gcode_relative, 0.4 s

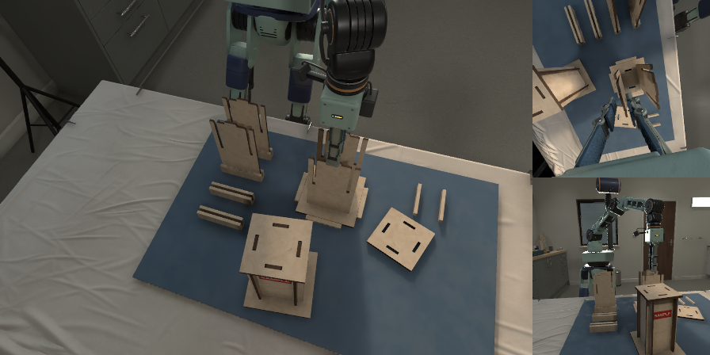R 578 365 262, 1 0 -100, -100 -2 -1, 24. Base. Camera 1000 425 838, -47 -25 -85, -35 93 -8

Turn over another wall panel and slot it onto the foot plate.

G91 G1 X-2.0 Y-13.0 Z5.7 A1.7 B0.1 C0.0 S24.0
